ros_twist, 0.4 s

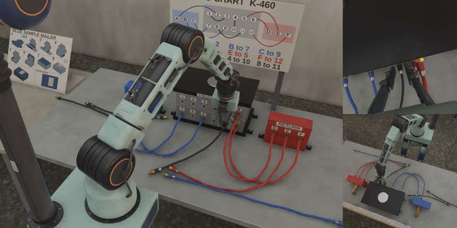R 646 -170 923, 26 0 -97, 0 -100 0, 31. Base. Camera -427 -351 1782, 74 29 -61, 37 -93 0

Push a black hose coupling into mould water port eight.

twist: {linear: {x: -0.071, y: 0.023, z: 0.169}, angular: {x: 0.00, y: 0.01, z: 0.30}}
gripper: {position: 0.031}
cmd_vel: {linear: {x: 0.000, y: 0.000}, angular: {z: 0.000}}
